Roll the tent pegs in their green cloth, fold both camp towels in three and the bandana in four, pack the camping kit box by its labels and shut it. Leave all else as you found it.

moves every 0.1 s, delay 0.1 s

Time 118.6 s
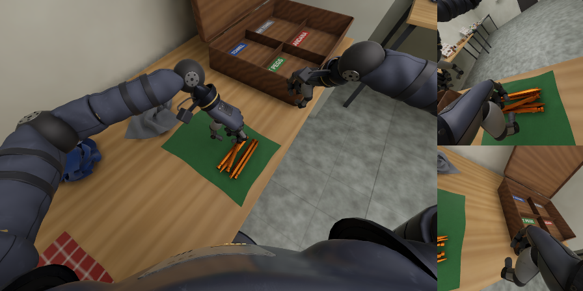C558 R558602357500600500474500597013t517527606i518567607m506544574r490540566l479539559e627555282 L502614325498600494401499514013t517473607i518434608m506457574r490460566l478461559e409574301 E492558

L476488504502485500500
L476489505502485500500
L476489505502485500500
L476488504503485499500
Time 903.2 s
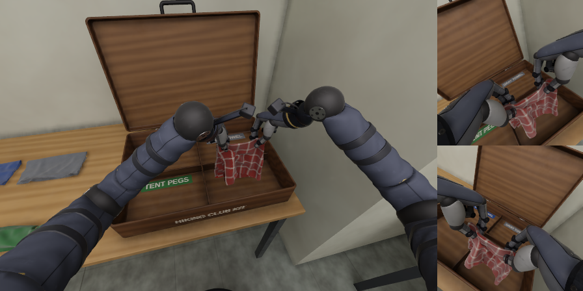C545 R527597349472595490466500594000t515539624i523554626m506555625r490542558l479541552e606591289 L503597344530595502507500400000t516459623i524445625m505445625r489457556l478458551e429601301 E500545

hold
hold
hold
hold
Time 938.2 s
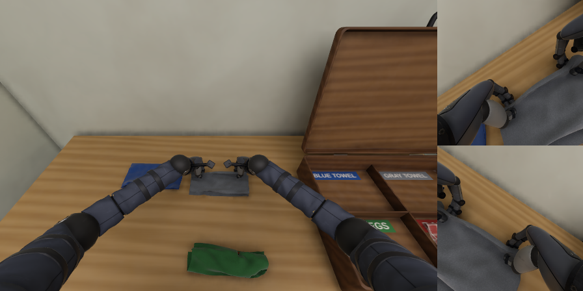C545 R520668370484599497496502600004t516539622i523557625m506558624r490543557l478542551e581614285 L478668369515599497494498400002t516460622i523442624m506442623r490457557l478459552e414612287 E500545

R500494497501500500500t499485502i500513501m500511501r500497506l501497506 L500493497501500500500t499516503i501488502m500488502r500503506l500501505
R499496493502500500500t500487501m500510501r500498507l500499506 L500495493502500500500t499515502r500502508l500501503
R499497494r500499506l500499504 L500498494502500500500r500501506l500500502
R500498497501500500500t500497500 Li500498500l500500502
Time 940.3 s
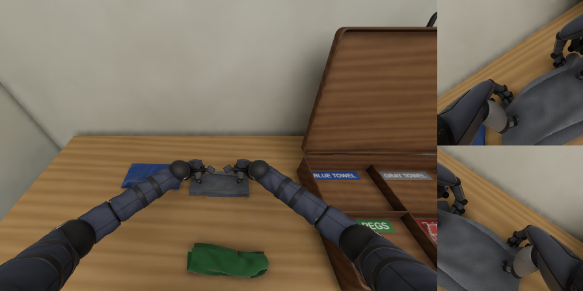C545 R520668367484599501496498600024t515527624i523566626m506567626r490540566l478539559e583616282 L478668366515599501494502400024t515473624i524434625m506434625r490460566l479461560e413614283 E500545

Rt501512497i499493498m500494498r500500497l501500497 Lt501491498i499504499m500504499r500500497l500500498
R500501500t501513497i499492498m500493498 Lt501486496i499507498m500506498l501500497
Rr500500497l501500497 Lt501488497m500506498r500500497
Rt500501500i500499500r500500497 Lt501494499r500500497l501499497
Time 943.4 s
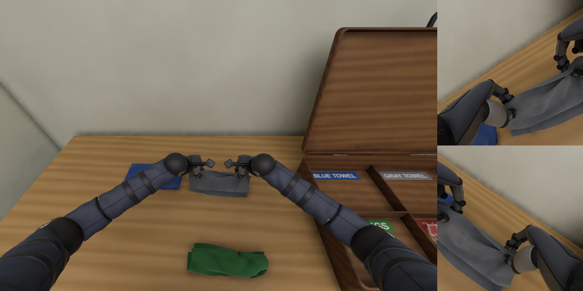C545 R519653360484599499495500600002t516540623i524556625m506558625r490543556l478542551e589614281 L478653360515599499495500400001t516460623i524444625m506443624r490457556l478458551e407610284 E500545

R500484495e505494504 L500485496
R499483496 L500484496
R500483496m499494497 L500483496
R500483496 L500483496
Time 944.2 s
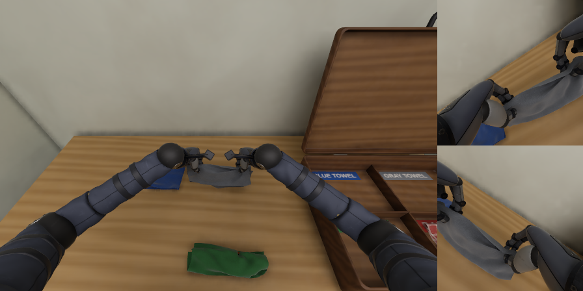C545 R519640356484599499495500600002t516540623i524556625m506557625r490543556l478542551e591611283 L478639356515599499494500400001t516460623i524444625m506444624r490457556l478458551e405607285 E500545

L500500500
hold
hold
hold
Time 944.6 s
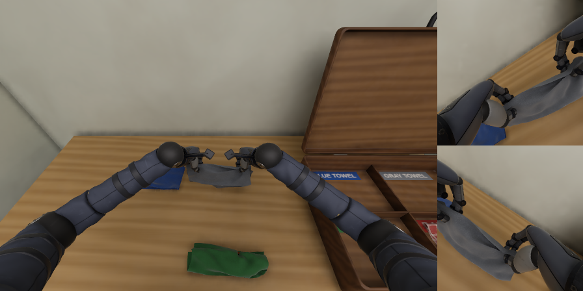C545 R519640356484599499495500600002t516540623i524556625m506557625r490543556l478542551e591611283 L478639356515599499494500400001t516460623i524444625m506444624r490457556l478458551e405607285 E500545

hold
hold
R500499500
R501497500 L501498499500499500500
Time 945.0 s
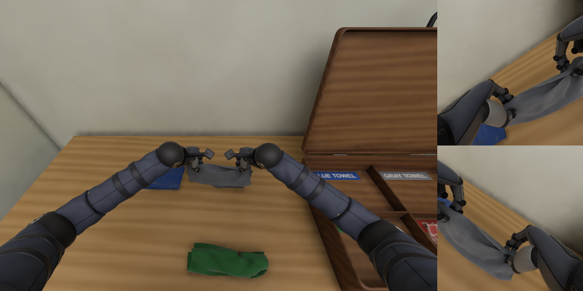C545 R519640356484599499495500600002t516540623i524556625m506557625r490543556l478542551e591611283 L478639356515599499494500400001t516460623i524444625m506444624r490457556l478458551e405607285 E500545

R503491500500498500500 L503491497500497500500
R506485501500496500500 L506485496501496500500
R507482502500495500500 L507483495500496500500
R507483501500495500500 L507483494500496500500e505496508
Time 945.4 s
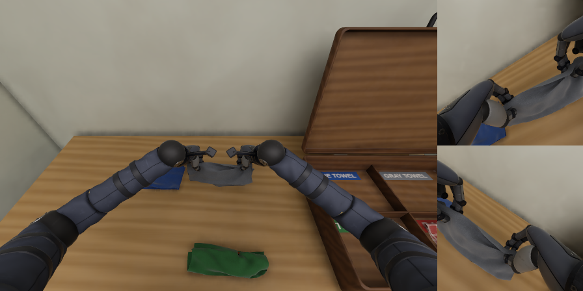C545 R521635357484599499491500600002t516540623i524556625m506557625r490543556l478542551e593608284 L480635355515599500498500400001t516460623i524444625m506443624r490457556l478458551e407607287 E500545

R506483501500495500500 L507482494500495500500
R507482503500495500500 L507483495500495500500
R509482506500495500500 L510482498500494500500
R509482508500494500500 L512482499500493500500
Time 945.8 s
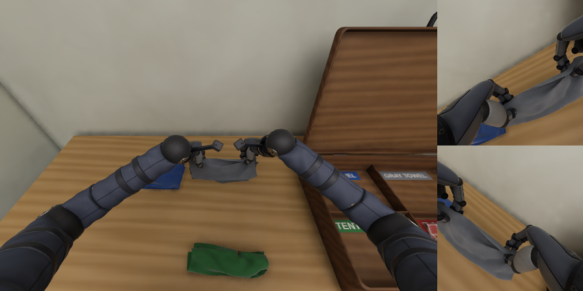C545 R524627358485599498484500599002t516540623i524556625m506557625r490543556l478542551e596604286 L483627353516599501506500400001t516460623i524444625m506443624r490457556l478458551e411605291 E500545

R510482510500493500500 L513481500500493500500
R511481511500492500500 L512481500500493500500
R510481510500493500500 L512482500499493500500
R509481510500493501500 L512482500499493500500
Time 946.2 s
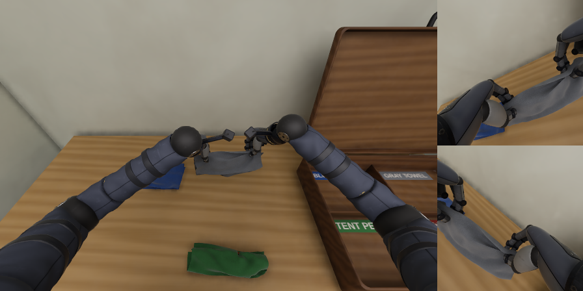C545 R528619362485599496473500596002t516540623i524556625m506557625r490543556l478542551e599598289 L488619353516599503517500401001t516460623i524444625m506443624r490457556l478458551e419604296 E500545

R510482510500493500500 L512482500500493501500
R509484509500494500500 L511483500500494501500
R505490505 L507491499500497500500
R502497501500499500500
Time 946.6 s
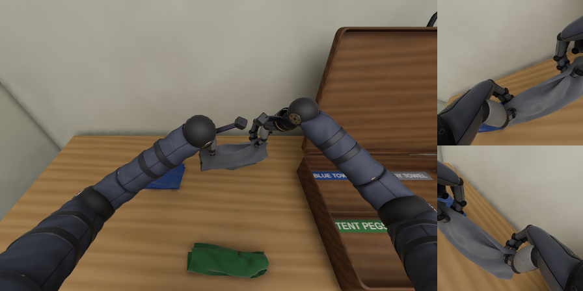C545 R532612366485599495464500593002t516540623i524556625m506557625r490543556l478542551e599594291 L493612353515599504526500403001t516460623i524444625m506443624r490457556l478458551e426601300 E500545

L499500499
hold
hold
hold
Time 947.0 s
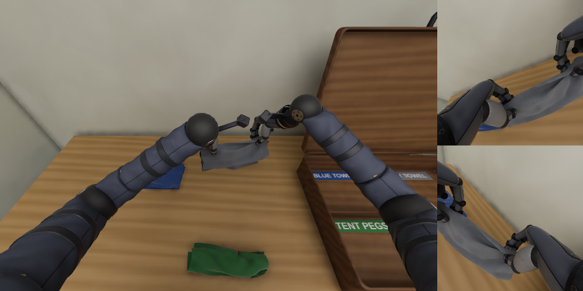C545 R533612366485599495464500593002t517540623i524556625m506557625r490543556l478542551e600594291 L493612353515599504526500403001t516460623i524444625m506443624r490457556l478458551e426601300 E500545

R500501500
hold
hold
hold
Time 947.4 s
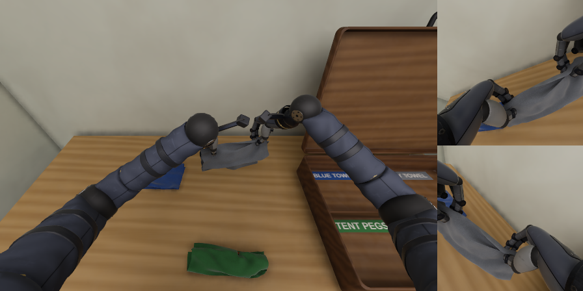C545 R532612366485599495464500593002t517540623i524556625m506557625r490543556l478542551e600594291 L493612353515599504526500403001t516460623i524444625m506443624r490457556l478458551e426601300 E500545

L500500500
B500500498
B500500493
B500500487
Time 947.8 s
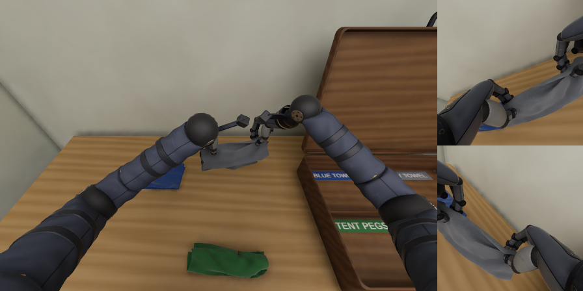C545 R532612366485599495464500593002t517540623i524556625m506557625r490543556l478542551e600594291 L493612353515599504526500403001t516460623i524444625m506443624r490457556l478458551e426601301 E500545

B500500480
R502500499 B500500473
B500500466
L502500500 B500500461
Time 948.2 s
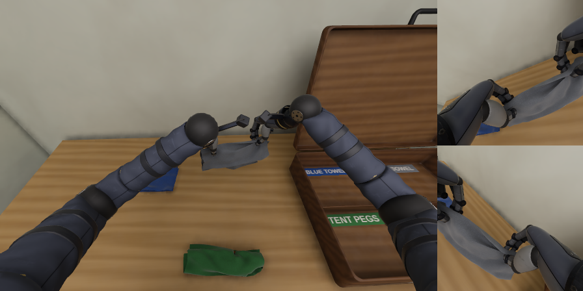C545 R533612366485599495464500593002t516540623i524556625m506557625r490543556l478542551e601594290 L493612353515599504526500403001t516460623i524444625m506443624r490457556l478458551e427601301 E500545

B500500456
B500500450
B500500444
B500500439
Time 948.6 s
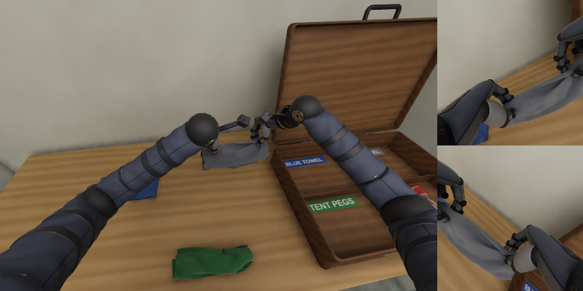C545 R533612366485599495464500593002t516540623i524556625m506557625r490543556l478542551e602594289 L494612353515599504526500403001t516460623i524444625m506443624r490457556l478458551e428601302 E500545

B500500435
R501500499 B500500432
B500500428
B500500424
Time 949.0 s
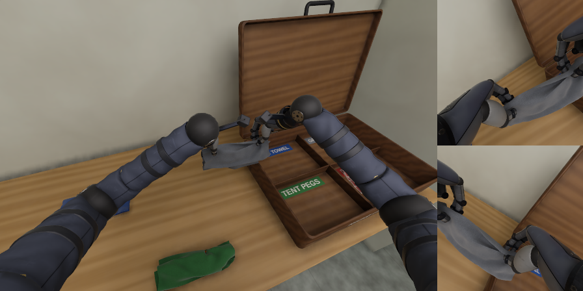C545 R533612366485599495464500593002t516540623i524556625m506557625r490543556l478542551e602594288 L494612353515599504526500403001t516460623i524444625m506444624r490457556l478458551e428601302 E500545

L501499499 B500500422
R501499500 Lm500505498 B500500420
B500500418
B500500416
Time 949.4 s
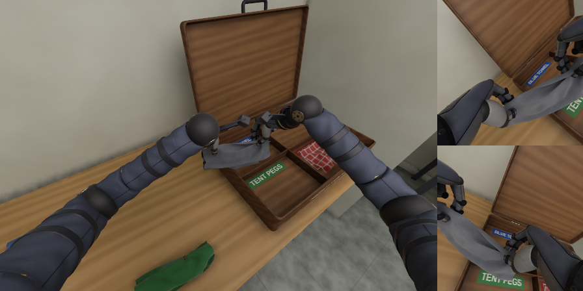C545 R533612366485599495464500593002t515540623i524556625m506557625r490543556l478542551e602594288 L494612353515599504526500403001t516460623i524444625m506444625r490457556l478458551e429601303 E500545

B500500416
B500500416
Lm500505498 B500500416
B500500417
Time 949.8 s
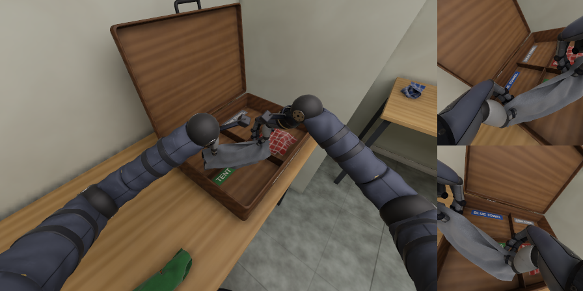C545 R533612366485599495464500593002t515540623i524556625m506557625r490543556l478542551e602594288 L494612353515599504526500403001t516460623i524444625m506444625r490457556l478458551e429601303 E500545

Lt501490497 B500500418
B500500420
Li498506498 B500500423
Li498507498m500506497 B500500427
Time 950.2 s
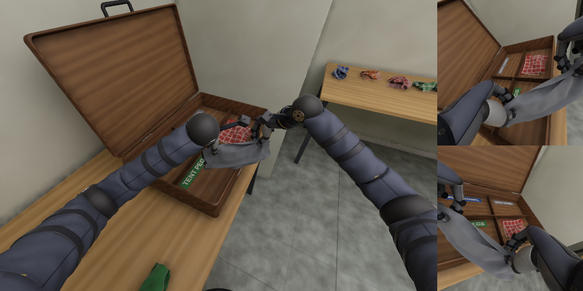C545 R533612366485599495464500593002t514540623i524556625m506557625r490543556l478542551e602594288 L494612353515599504526500403001t516460623i524444625m506444625r490457556l478458551e429601302 E500545

B500500430
B500500434
R499500499 Lt500489496 B500500438
L499500500 B500500443
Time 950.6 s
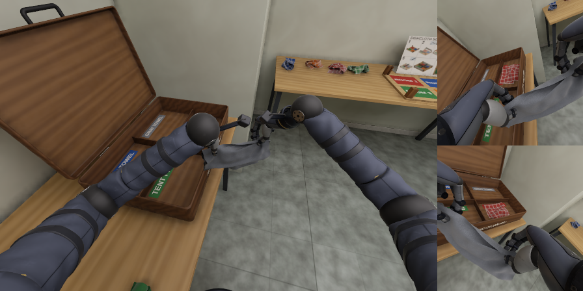C545 R533612366485599495464500593002t514540623i524556625m506557625r490543556l478542551e602594289 L494612353515599504526500403001t516460623i523444625m506444625r490457556l478458551e428601302 E500545

R499500500 B500500448
B500500453
B500500459
B500500465
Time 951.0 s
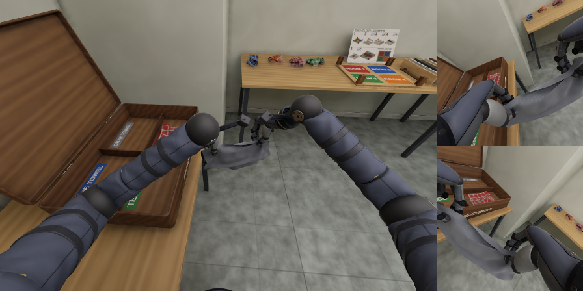C545 R533612366485599495464500593002t514540623i524556625m506557625r490543556l478542551e601594290 L494612353515599504526500403001t516460623i523444625m506444625r490457556l478458551e427601301 E500545

R499499500 L499500499 B500500471
B500500477
L498500500 B500500484
R498500500 B500500491
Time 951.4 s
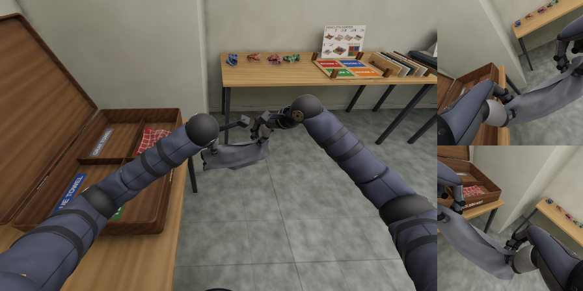C545 R533612366485599495464500593002t514540623i524556625m506557625r490543556l478542551e600594291 L494612353515599504526500403001t516460623i523444625m506444625r490457556l478458551e426601301 E500545

hold
B500500499
B500500498
B500500496
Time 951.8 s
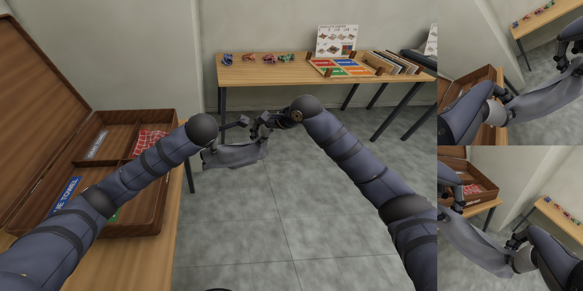C545 R532612366485599495464500593002t514540623i524556625m506557625r490543556l478542551e600594291 L494612353515599504526500403001t516460623i523444625m506444625r490457556l478458551e426601300 E500545

B500500495
B500500493
B500500491
B500500490
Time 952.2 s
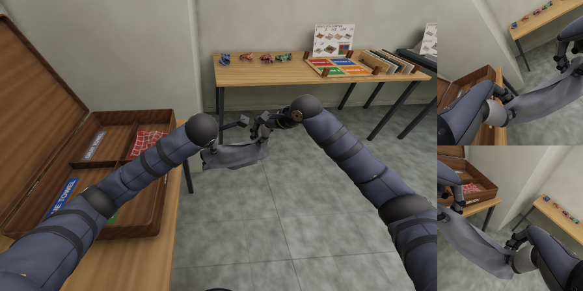C545 R532612366485599495464500593002t514540623i524556625m506557625r490543556l478542551e600594291 L493612353515599504526500403001t516460623i523444625m506444625r490457556l478458551e426601300 E500545

B500500489
B500500488
B500500487
B500500486
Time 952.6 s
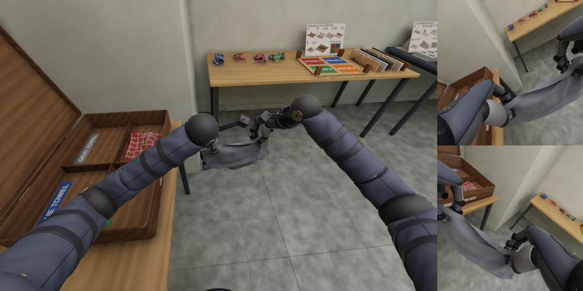C545 R532612366485599495464500593002t514540623i524556625m506557625r490543556l478542551e600594291 L493612353515599504526500403001t516460623i523444625m506444625r490457556l478458551e426601301 E500545

B500500485
B500500484
B500500484
B500500483
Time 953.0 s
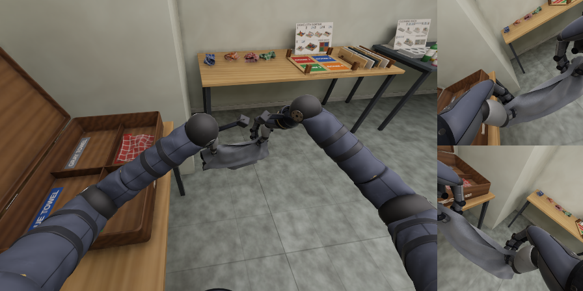C545 R532612366485599495464500593002t514540623i524556625m506557625r490543556l478542551e600594291 L493612353515599504526500403001t516460623i523444625m506444625r490457556l478458551e426601301 E500545

B500500483
B500500483
B500500483
B500500482
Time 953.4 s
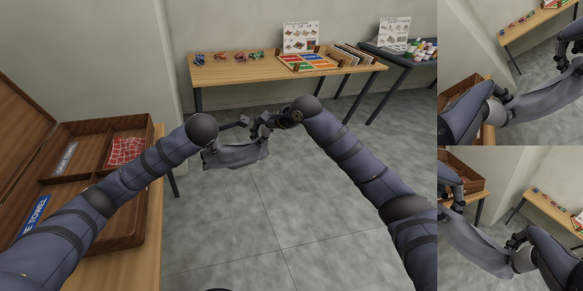C545 R532612366485599495464500593002t514540623i524556625m506557625r490543556l478542551e600594291 L493612353515599504526500403001t516460623i523444625m506444625r490457556l478458551e426601301 E500545

B500500482
B500500483
B500500484
B500500484
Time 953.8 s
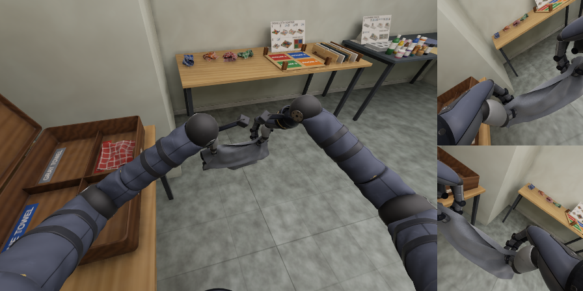C545 R532612366485599495464500593002t514540623i524556625m506557625r490543556l478542551e600594291 L493612353515599504526500403001t516460623i523444625m506444625r490457556l478458551e426601301 E500545

B500500485
B500500485
B500500486
B500500488
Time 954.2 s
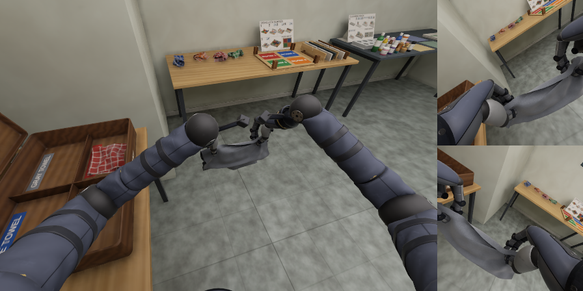C545 R532612366485599495464500593002t514540623i524556624m506557625r490543556l478542551e600594291 L494612353515599504526500403001t516460623i523444625m506444625r490457556l478458551e426601301 E500545

B500500489
B500500490
B500500491
B500500493
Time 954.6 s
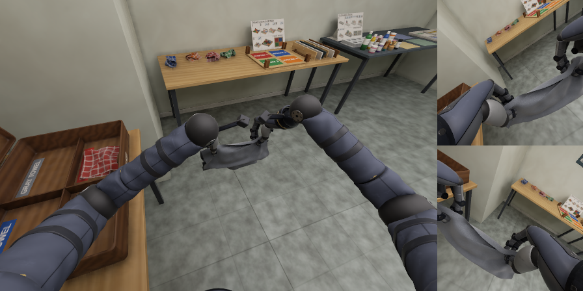C545 R532612366485599495464500593002t514540623i524556624m506557625r490543556l478542551e600594291 L494612353515599504526500403001t516460623i523444625m506444624r490457556l478458551e426601300 E500545

B500500494
B500500495
B500500497
hold
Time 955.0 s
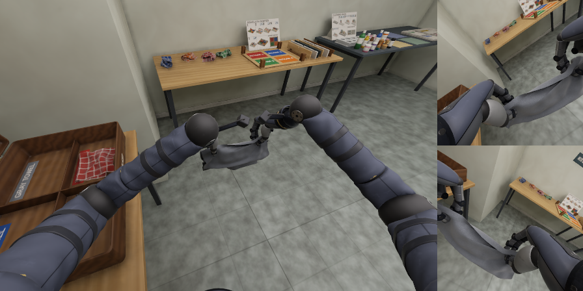C545 R532612366485599495464500593002t514540623i524556624m506557625r490543556l478542551e600594291 L493612353515599504526500403001t516460623i523444625m506444624r490457556l478458551e426601300 E500545

hold
hold
hold
hold
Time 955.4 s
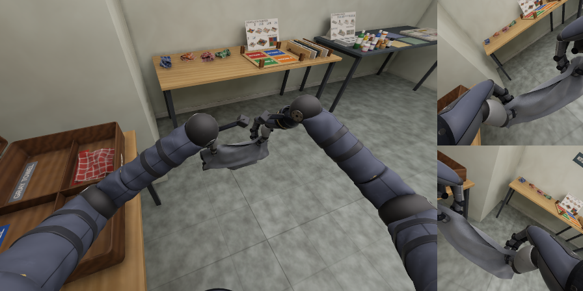C545 R532612366485599495464500593002t514540623i524556624m506557625r490543556l478542551e600594291 L493612353515599504526500403001t516460623i523444625m506444624r490457556l478458551e426601300 E500545

hold
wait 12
B502500500
B509500500
B518500500
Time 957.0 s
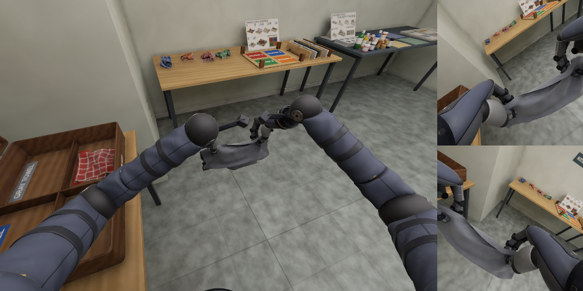C545 R532612366485599495464499593002t514540623i524556624m506557625r490543556l478542551e600595292 L494611354515599504526500403001t516460623i523444625m506444624r490457556l478458551e426601301 E500545

B527500500
B536500500
B543500500
B550500500
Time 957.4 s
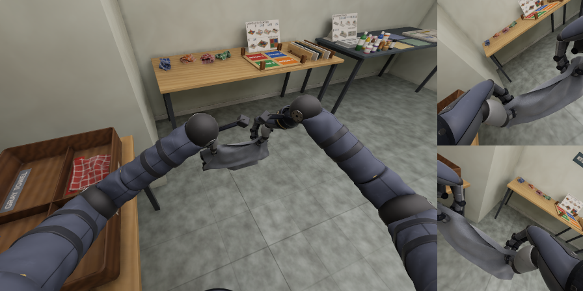C545 R532612366485599495464500593002t514540623i524556624m506557625r490543556l478542551e600594292 L494612353515599504526500403001t516460623i523444625m506444624r490457556l478458551e426601300 E500545

B556500500
B560500500
B564500500
B567500500
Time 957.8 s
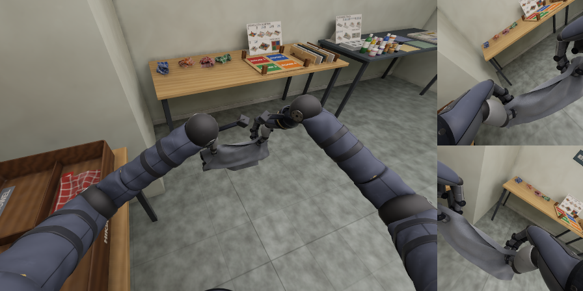C545 R532612366485599495464500593002t514540623i524556624m506557625r490543556l478542551e600594292 L493612353515599504526500403001t516460623i523444625m506444624r490457556l478458551e426601300 E500545

B568500500
B567500500
B566500500
B564500500
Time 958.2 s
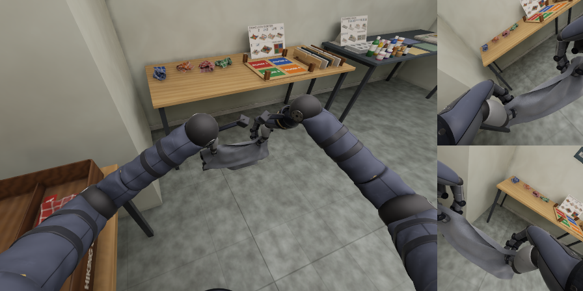C545 R532612366485599494464500593002t514540623i524556624m506557625r490543556l478542551e600594291 L493612353515599504526500403001t516460623i523444625m506444624r490457556l478458551e426601300 E500545

B560500500
B555500500
B549500500
B542500500
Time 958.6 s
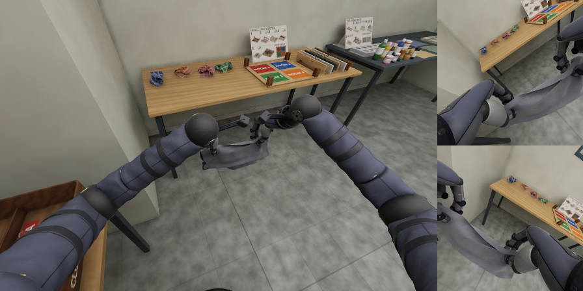C545 R532612366485599494464500593002t514540623i524556624m506557625r490543556l478542551e600594291 L493612353515599504526500403001t516460623i523444625m506444624r490457556l478458551e426601299 E500545

B534500500
B526500500
B517500500
B508500500
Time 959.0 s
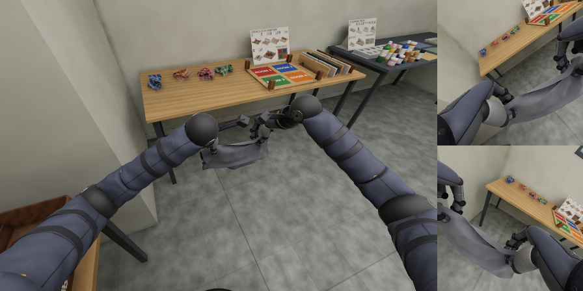C545 R532612366485599494464500593002t514540623i524556624m506557625r490543556l478542551e600594290 L493612353515599504526499403001t516460623i523444625m506444624r490457556l478458551e426601299 E500545

B503500503
B502500508
B503500514
B505500521
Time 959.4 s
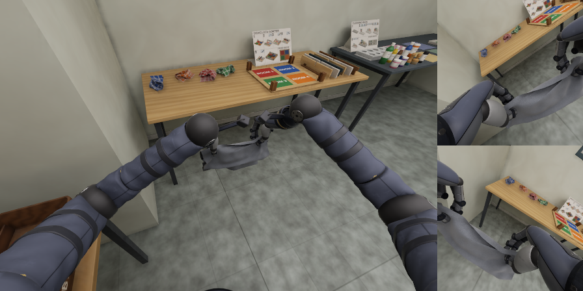C545 R532612366485599495464499593002t514540623i524556624m506557625r490543556l478542551e599595292 L493612353515599504526500403001t516460623i523444625m506444624r490457556l478458551e426601301 E500545

R499501502 B507500528
B509500534
R498499500 L498500500 B510501540
B511501546
